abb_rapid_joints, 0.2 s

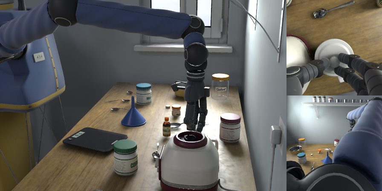R joints 114 26 -133 58 -74 35 40, 989 -389 121, 0 1 -100, 18 98 1, 12, tips 0 -21 176, 15 16 177, -15 11 178. Torso joints 506. Base. Camera 1187 -1564 618, -30 91 -30, 95 31 -2
MoveAbsJ [114.4,25.7,-133.2,58.1,-73.9,35.2,39.8], vmax, fine, tool0;
g_MoveTo 11.7;
Set_thumb [0.0,-20.7,176.3];
Set_index [15.2,16.4,177.3];
Set_middle [-15.2,10.6,177.7];
Set_torso [505.7];
Set_base [0.0,0.0,0.0];

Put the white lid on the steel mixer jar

MoveAbsJ [113.8,25.9,-133.0,58.3,-73.4,34.8,40.1], vmax, fine, tool0;
g_MoveTo 0.0;
Set_thumb [0.0,-9.2,172.3];
Set_index [15.2,5.9,173.3];
Set_middle [-15.2,4.7,175.8];
